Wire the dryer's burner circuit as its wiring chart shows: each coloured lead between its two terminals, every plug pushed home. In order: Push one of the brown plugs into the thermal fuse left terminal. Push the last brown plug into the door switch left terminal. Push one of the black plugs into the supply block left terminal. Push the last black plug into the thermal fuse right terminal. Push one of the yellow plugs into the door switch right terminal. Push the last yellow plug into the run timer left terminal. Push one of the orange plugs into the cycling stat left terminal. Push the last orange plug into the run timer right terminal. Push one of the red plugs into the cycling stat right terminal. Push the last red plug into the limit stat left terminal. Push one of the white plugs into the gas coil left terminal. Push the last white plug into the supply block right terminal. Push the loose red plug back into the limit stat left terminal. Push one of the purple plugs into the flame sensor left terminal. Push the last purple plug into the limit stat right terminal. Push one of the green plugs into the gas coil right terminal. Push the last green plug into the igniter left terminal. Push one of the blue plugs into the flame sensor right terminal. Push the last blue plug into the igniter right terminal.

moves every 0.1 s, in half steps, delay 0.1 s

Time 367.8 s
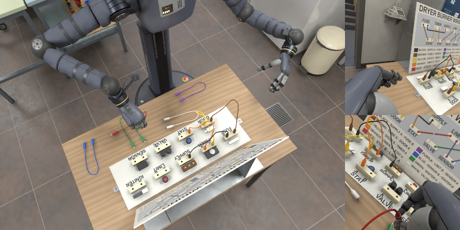C563 R457755370515599500562491422000t514536624i516559626m506544568r490541560l478540555e364693423 L593749420424559473473509596096t515512623i521394624m504394625r487393622l472396602e582744519

R538490502524514480500
R540490501523512483500
R543490502523512483500
R550498498522512481500
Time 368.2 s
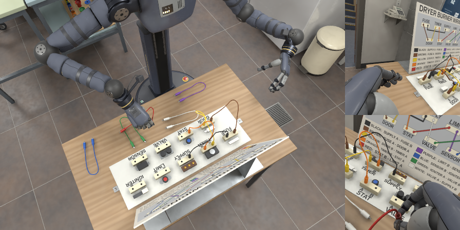C563 R466753371529595515554497416000t514536624i516559626m506544568r490541560l478540555e368701420 L593749420424559473473509596096t515512623i521394624m504394625r487393622l472396602e582744519

R556510493522512481500
R565522487521510483500
R568528481519510484500
R571530477517510485500
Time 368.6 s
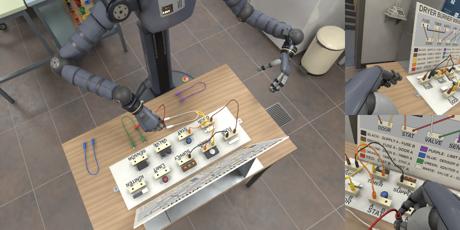C563 R480757369542587527547504412000t514536624i516559626m506544568r490541560l478540555e378719418 L593749420424559473473509596096t515512623i521394624m504394625r487393622l472396602e582744519

R570530475516510488500
R561536475511508490500t501506498i501494498
R544542477505504496500t501507498i501493498m500500499l500500499
R524534482t501508498m500501498r500501498l500500498
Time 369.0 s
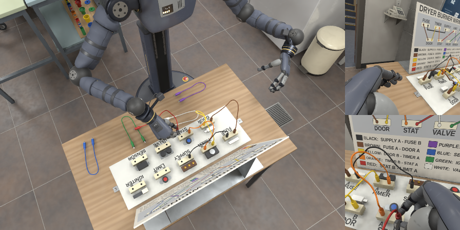C563 R493764364549581532543509410000t514536624i516559625m506544568r490541560l478540555e392730415 L594749420424559473473509596096t515512623i521394624m504394625r487393622l472396602e582744520

R512522488t501509498i501492498l500501498
R505514493t501508498i501493498m500500497r500501498l500501498
R505510497t501504499i501495499m500500499
R505506497m500500501r500500501l501499501
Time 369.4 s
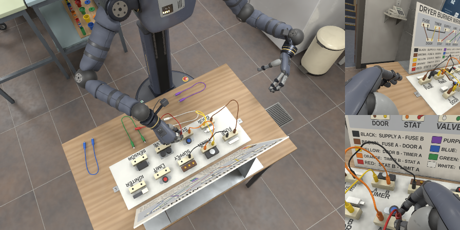C563 R495768362549581532543509410000t514537624i516559626m506544565r490542558l478541552e395732415 L593749420424559473473509596096t515512623i521394624m504394625r487393622l472396602e582744520

R504504498m500500502
R502502499r500499502l501499502
hold
hold
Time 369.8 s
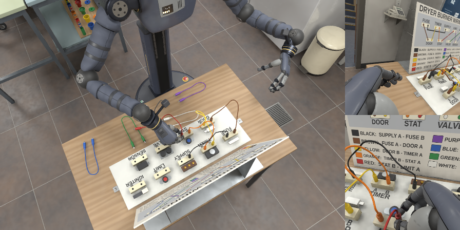C563 R496769361549581531543509410000t514536624i516559626m506544567r490541560l479540554e396733415 L593749420424559473473509596096t515512623i521394624m504394625r487393622l472396602e582744519

hold
hold
hold
Ri500496498m500500501
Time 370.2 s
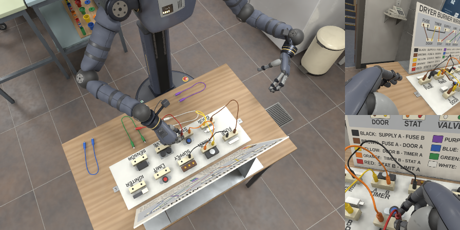C563 R496769361549581531543509410000t514536624i516559626m506544567r490541560l479540554e396733415 L593749420424559473473509596096t515512623i521394624m504394625r487393622l472396602e582744519

hold
hold
hold
hold
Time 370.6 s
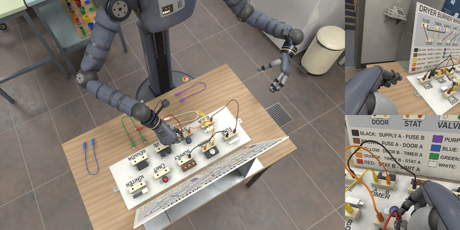C563 R496769361549581531543509410000t514536624i516559625m507544568r490541560l479540554e396733415 L593749420424559473473509596096t515512623i521394624m504394625r487393622l472396602e582744519

hold
hold
hold
hold
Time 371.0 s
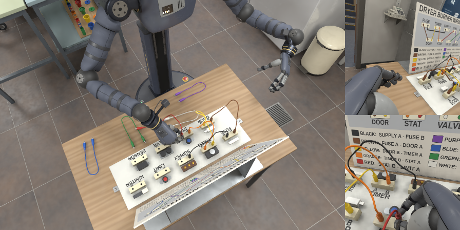C563 R496769361549581531543509410000t514536624i516559625m507544568r490541560l479540554e396733415 L593749420424559473473509596096t515512623i521394624m504394625r487393622l472396602e582744519

hold
hold
hold
hold
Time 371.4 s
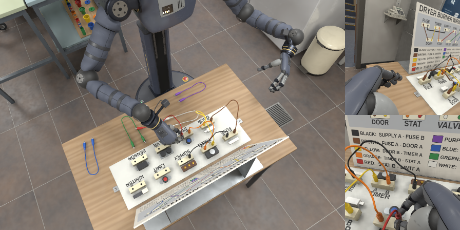C563 R496769361549581531543509410000t514536624i516559625m507544568r490541560l479540554e396733415 L593749420424559473473509596096t515512623i521394624m504394625r487393622l472396602e582744519

hold
hold
hold
hold
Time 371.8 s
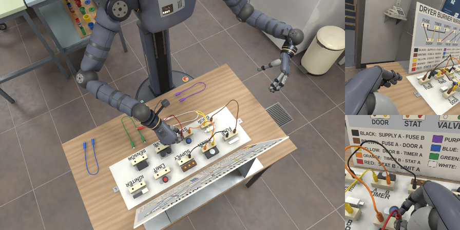C563 R496769361549581531543509410000t514536624i516559625m507544568r490541560l479540554e396733415 L593749420424559473473509596096t515512623i521394624m504394625r487393622l472396602e582744519

hold
hold
hold
hold
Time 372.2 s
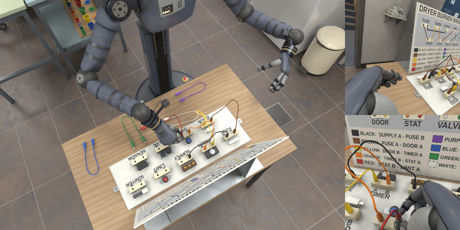C563 R496769361549581531543509410000t514536624i516559625m507544568r490541560l479540554e396733415 L593749420424559473473509596096t515512623i521394624m504394625r487393622l472396602e582744519

hold
hold
hold
hold
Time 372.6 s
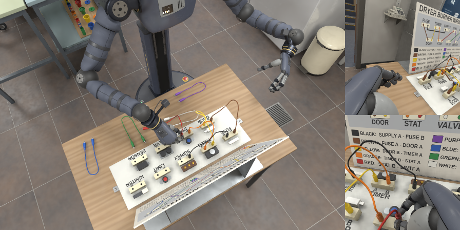C563 R496769361549581531543509410000t514536624i516559625m507544568r490541560l479540554e396733415 L593749420424559473473509596096t515512623i521394624m504394625r487393622l472396602e582744519

hold
hold
hold
hold
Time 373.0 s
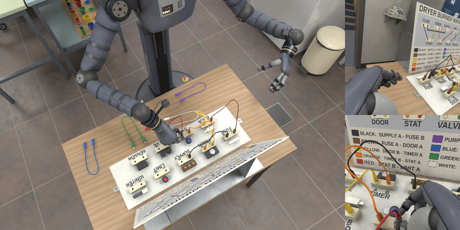C563 R496769361549581531543509410000t514536624i516559625m507544568r490541560l479540554e396733415 L593749420424559473473509596096t515512623i521394624m504394625r487393622l472396602e582744519

hold
hold
hold
hold
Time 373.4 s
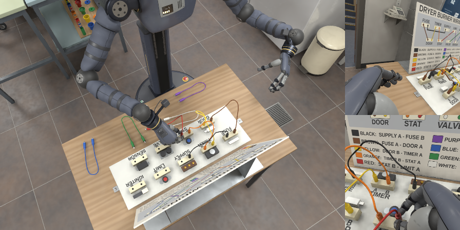C563 R496769361549581531543509410000t514536624i516559625m507544568r490541560l479540554e396733415 L593749420424559473473509596096t515512623i521394624m504394625r487393622l472396602e582744519

hold
hold
hold
hold
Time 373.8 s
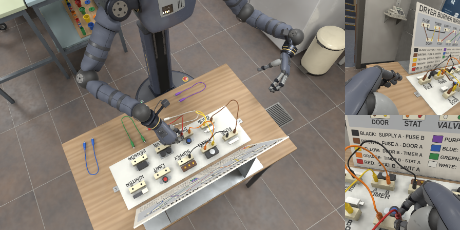C563 R496769361549581531543509410000t514536624i516559625m507544568r490541560l479540554e396733415 L593749420424559473473509596096t515512623i521394624m504394625r487393622l472396602e582744519

hold
hold
hold
hold
R501502502502500495500
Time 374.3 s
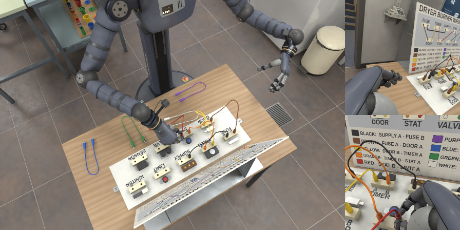C563 R496769361549581531543509410000t514536624i516559625m507544568r490541560l479540554e396733415 L593749420424559473473509596096t515512623i521394624m504394625r487393622l472396602e582744519

R499502503505500491500
R497504504506500488500
R496504502506500488500t502505498
R496508502
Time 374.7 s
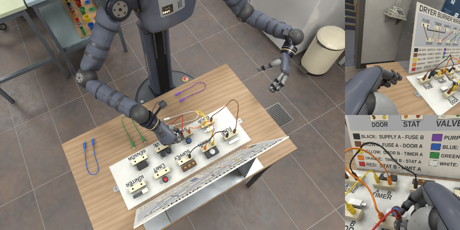C563 R496769362555576534543509410000t514537624i516559625m507544568r490541560l479540554e394733416 L593749420424559473473509596096t515512623i521394624m504394625r487393622l472396602e582744519

R498508501
hold
hold
R500500500
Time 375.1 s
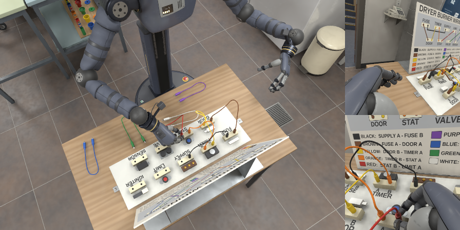C563 R496770362556575535543509410000t515537624i516559625m507544568r490541560l479540554e394734417 L593749420424559473473509596096t515512623i521394624m504394625r487393622l472396602e582744519

hold
hold
R500498500496500495500
R500496500492500493500
R501500502
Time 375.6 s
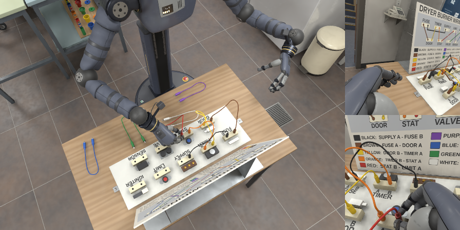C563 R496770362558575532544504410000t515537624i516559625m507544568r490541560l479540554e394734418 L593749420424559473473509596096t515512623i521394624m504394625r487393622l472396602e582744519

R501502502498500496500
R501504502
R500502500500500500500
hold
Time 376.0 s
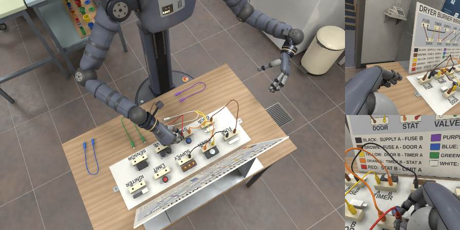C563 R496770362559574532544504410000t515537624i516559625m507544568r490541560l479540554e393734418 L593749420424559473473509596096t515512623i521394624m504394625r487393622l472396602e582744519

hold
Rt500504499
hold
R500504500
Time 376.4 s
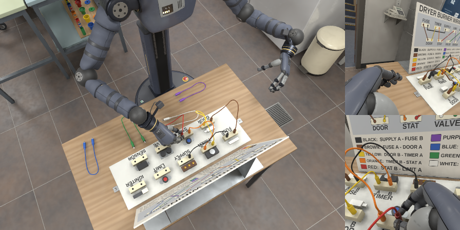C563 R496770362559574532544504410000t515536624i516559625m507544568r490541560l479540554e393734418 L593749420424559473473509596096t515512623i521394624m504394625r487393622l472396602e582744519

R499506498
R499508498
R497508499t500507499i501494499
R498508501t500508498i501493498m500500499r500501499l500500499
